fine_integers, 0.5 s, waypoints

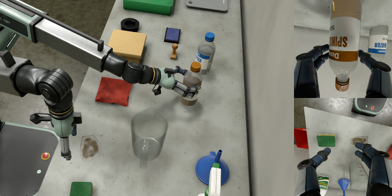R 567 -348 183, 0 1 -100, -25 97 1, 61, tips 0 -40 146, 12 38 147, -12 39 147. L 905 49 106, 87 34 -34, -37 93 0, 66, tips 0 44 145, 12 -40 147, -12 -38 147. Camera 824 -842 991, -6 66 -75, 99 16 6
56674,-34778,18277,-3880,31174,219,6123,0,-3991,14573,1151,3832,14664,-1151,3852,14663,90454,4908,10584,-3598,18958,2494,6631,0,4441,14515,1151,-4041,14677,-1152,-3758,14655

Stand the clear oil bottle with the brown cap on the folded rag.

56669,-34765,18284,-3881,31172,217,6131,0,-4002,14593,1151,3869,14667,-1151,3888,14666,90509,4938,11465,-3601,18957,2495,4585,0,2258,14222,1152,-2226,14459,-1151,-2124,14435
